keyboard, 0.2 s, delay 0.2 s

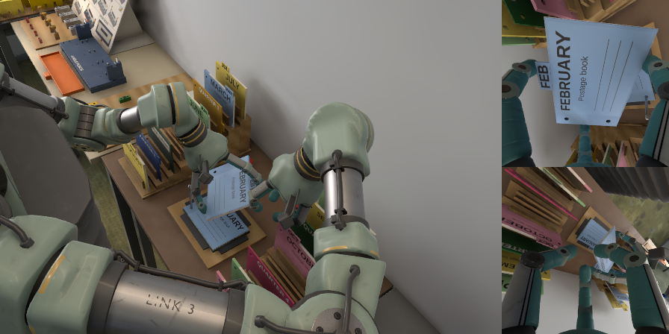R 69 595 462, -31 93 18, -63 -35 70, 28, tips 0 -22 146, 19 11 147, -19 10 146. L -5 688 596, 50 87 -3, -69 38 -62, 138, tips 0 83 143, 62 -37 147, -64 -39 147. Base. Camera 870, 4 73 68, 100 -5 0

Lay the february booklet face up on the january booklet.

R> d2 f5 s20 k1 q11 l5 L> a2 f15 s2 k2 q8 j7 x15
